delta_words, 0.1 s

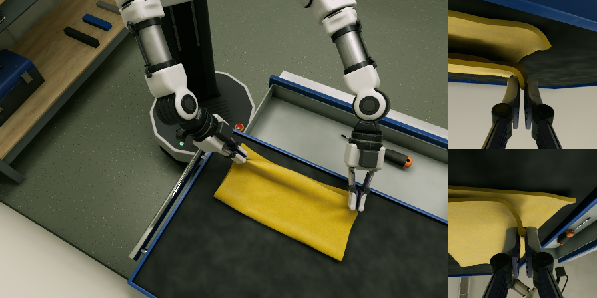R -1 752 393, 58 81 -11, 25 -5 97, 4. L 258 754 267, -12 61 -78, 99 1 -15, 4. Camera 1766, -5 88 48, 100 5 0

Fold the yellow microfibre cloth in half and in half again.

R left 1 tipaway 0 close 4 L up 1 near 2 close 4
